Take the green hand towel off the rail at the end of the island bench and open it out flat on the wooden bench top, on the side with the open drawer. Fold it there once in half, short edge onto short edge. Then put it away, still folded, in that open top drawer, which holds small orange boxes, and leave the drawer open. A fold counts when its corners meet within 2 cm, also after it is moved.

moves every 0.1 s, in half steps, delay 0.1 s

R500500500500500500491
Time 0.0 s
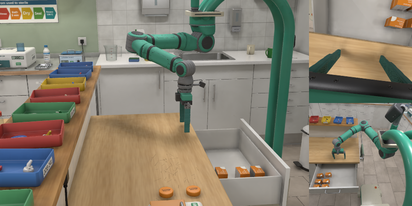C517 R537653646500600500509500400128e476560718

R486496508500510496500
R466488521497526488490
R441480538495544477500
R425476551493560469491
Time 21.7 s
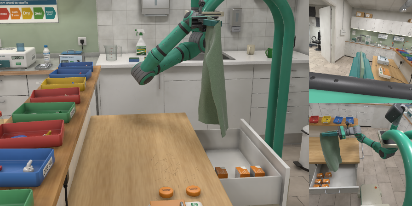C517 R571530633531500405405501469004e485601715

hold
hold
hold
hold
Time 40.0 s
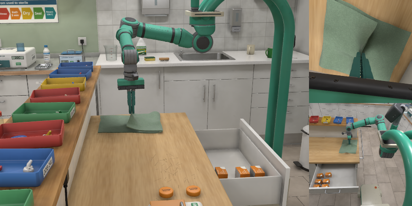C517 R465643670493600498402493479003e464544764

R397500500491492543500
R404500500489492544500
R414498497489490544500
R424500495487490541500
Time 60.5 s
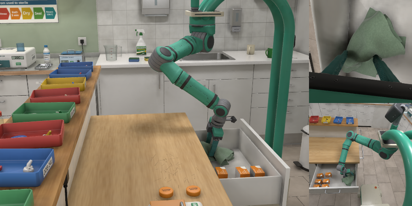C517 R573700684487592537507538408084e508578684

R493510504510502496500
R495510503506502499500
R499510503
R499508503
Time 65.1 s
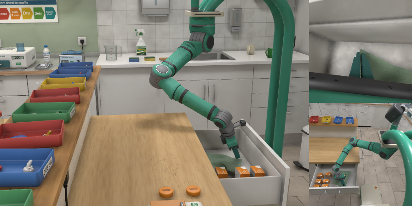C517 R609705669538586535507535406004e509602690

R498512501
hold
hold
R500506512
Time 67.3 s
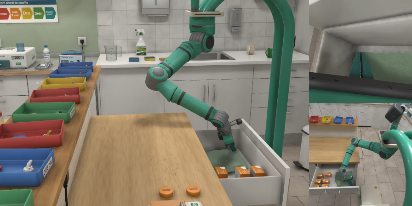C517 R610705696539580546506548412004e503603696

R501464467490498499500
R499468444484500501500
R500480427480500503500
R502500423479498504500
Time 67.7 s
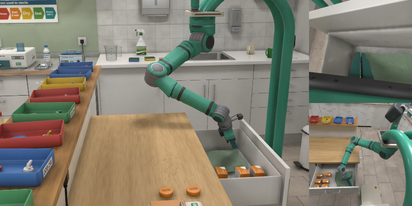C517 R610699687538584539507539408004e503597693

R503516428479498504500
R501526441483498503500
R499530453488500503500
R499528472492500502500
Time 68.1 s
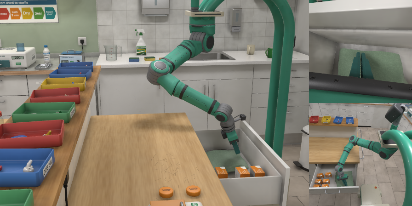C517 R610702673536589529508528404004e507596690

R500524488
R501518497
R500510500
R500506500
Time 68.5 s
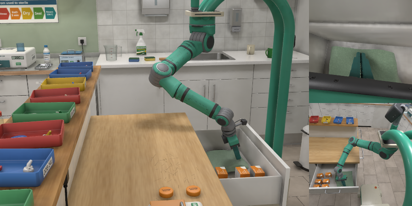C517 R610706670535590526508525404003e508598690

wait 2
R496506509
R495506519502500499500
R492506533504500500497
R490504541507500500500
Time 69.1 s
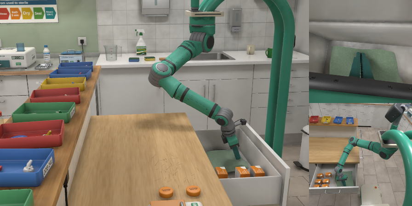C517 R610706672536590527508526404002e507598691

R488504545507500500506
R488504545
R490504537506500501500
R493504530
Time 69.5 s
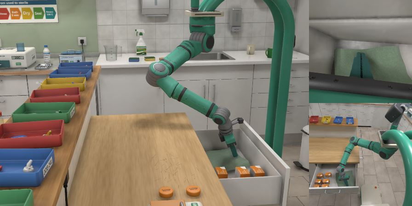C517 R608706680536589529508528404002e503598693

R495504519504500500500
hold
hold
R498504504508500502500
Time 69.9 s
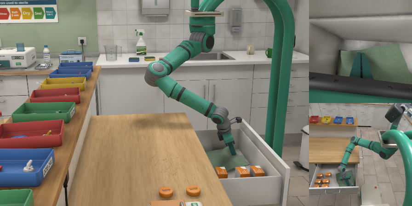C517 R607706683536588531508530405002e502598694

R498504504515500502500
R498504504518500503500
R499502506521500504500
R499502506521500504500
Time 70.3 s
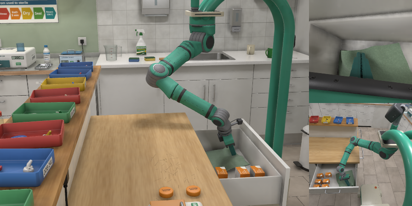C517 R607706683535585539507539408002e506600692

R500502504518500503500
hold
hold
hold
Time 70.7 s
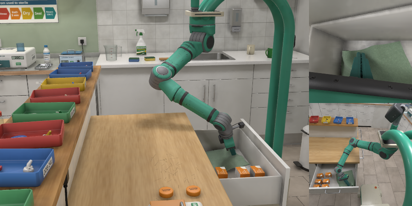C517 R607706683534581547506548413002e508602691

hold
R491504508501498502500
R481504512502496503500
R467504515500496507500
R458504516498496508500
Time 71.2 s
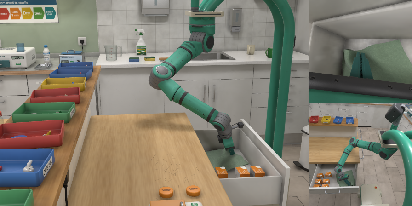C517 R603706685531582548507548413002e507601691

R452504518498494508500
R452502518499494510500
R451504516498494513500
R452504513498494513500
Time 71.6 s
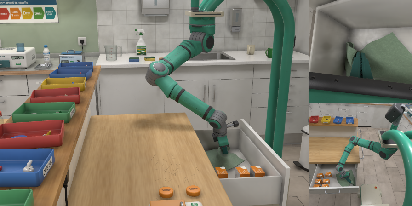C517 R594706688524585547507547412002e503596693

R452504513497494511500
R451504512497494511500
R459504509499494510500
R469504507500496507500
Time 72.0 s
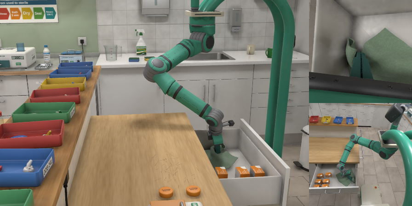C517 R585706689516587547507546412002e501592693

R482502504
hold
hold
R506504501
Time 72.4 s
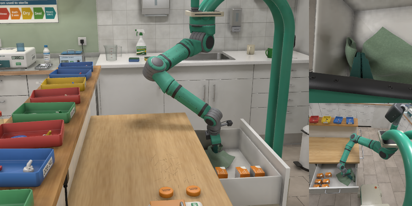C517 R583706690515587547507546412002e501591693

R517504497497502499500
R532502492495504496500
R543502490495504491500
R549504484494504490500
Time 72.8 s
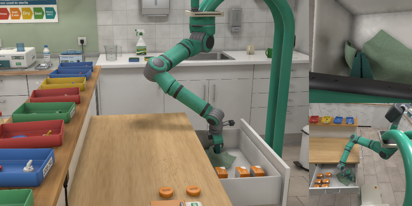C517 R589706688518588544507544410002e502592692

R549504477493506488500
R549504470491506489500
R547504466490504487500e513512494
R542504462490504487500
